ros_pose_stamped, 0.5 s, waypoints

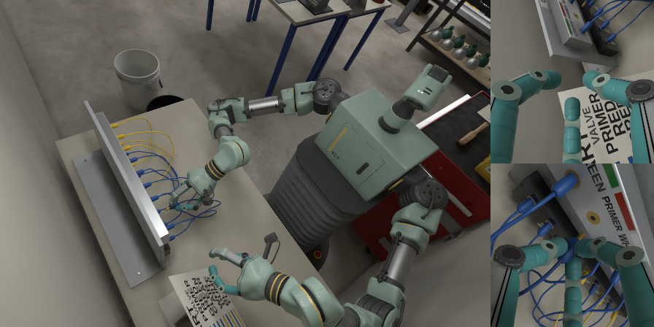R 624 -177 197, 74 -2 -67, 31 -87 37, 11, tips 0 -14 146, 10 6 144, -12 8 146. L 632 51 327, 34 -76 -56, -88 -5 -46, 26, tips 0 21 147, 18 -11 147, -19 -10 147. Base. Camera 790 150 1018, -44 -35 -83, -81 55 20
right_pose: {position: {x: 0.6235, y: -0.1770, z: 0.1975}, orientation: {x: 0.885, y: 0.225, z: 0.392, w: 0.111}}
right_gripper: {position: 0.0111}
right_thumb: {thumb_x: 0.0000, thumb_y: -0.0143, thumb_z: 0.1458}
right_index: {index_x: 0.0099, index_y: 0.0060, index_z: 0.1445}
right_middle: {middle_x: -0.0123, middle_y: 0.0083, middle_z: 0.1463}
left_pose: {position: {x: 0.6316, y: 0.0508, z: 0.3271}, orientation: {x: 0.568, y: -0.676, z: 0.452, w: 0.129}}
left_gripper: {position: 0.0260}
left_thumb: {thumb_x: 0.0000, thumb_y: 0.0209, thumb_z: 0.1466}
left_index: {index_x: 0.0179, index_y: -0.0107, index_z: 0.1468}
left_middle: {middle_x: -0.0185, middle_y: -0.0104, middle_z: 0.1466}
base: {forward: 0.0000, left: 0.0000, turn_left: 0.000}

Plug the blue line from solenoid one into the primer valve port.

right_pose: {position: {x: 0.6294, y: -0.1766, z: 0.1961}, orientation: {x: 0.884, y: 0.226, z: 0.395, w: 0.111}}
right_gripper: {position: 0.0070}
right_thumb: {thumb_x: 0.0000, thumb_y: -0.0111, thumb_z: 0.1449}
right_index: {index_x: 0.0109, index_y: 0.0060, index_z: 0.1445}
right_middle: {middle_x: -0.0104, middle_y: 0.0053, middle_z: 0.1453}
left_pose: {position: {x: 0.6311, y: 0.0509, z: 0.3274}, orientation: {x: 0.567, y: -0.675, z: 0.453, w: 0.129}}
left_gripper: {position: 0.0262}
left_index: {index_x: 0.0184, index_y: -0.0106, index_z: 0.1471}
left_middle: {middle_x: -0.0191, middle_y: -0.0111, middle_z: 0.1473}
base: {forward: 0.0000, left: 0.0001, turn_left: 0.000}
